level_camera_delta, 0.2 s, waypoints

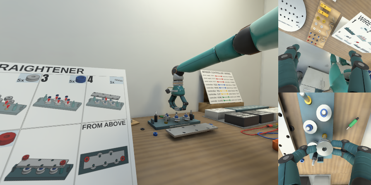R 238 127 566, 1 100 0, -33 0 94, 32, tips 0 -26 129, 12 23 130, -12 23 130. L -464 -176 8, 0 100 0, 75 0 66, 126, tips 0 75 145, 12 -74 147, -12 -74 147. Base. Head -41 2. Camera 200, 0 4 100, 100 0 0

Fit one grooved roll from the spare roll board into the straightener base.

R496504499500500500485t500508497i500493496m500493498 L500500500 B500500500 E501500
